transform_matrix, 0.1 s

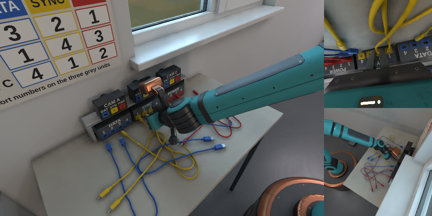R 606 528 28, 75 25 -61, -31 95 1, 11. Camera 131 655 506, 70 -26 -66, -37 -93 -3
matrix: -0.580 -0.311 0.753 0.606 -0.184 0.950 0.251 0.528 -0.793 0.007 -0.609 0.028; gripper: 0.011

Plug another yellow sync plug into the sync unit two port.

matrix: -0.576 -0.311 0.756 0.615 -0.188 0.950 0.248 0.531 -0.795 0.000 -0.606 0.030; gripper: 0.000
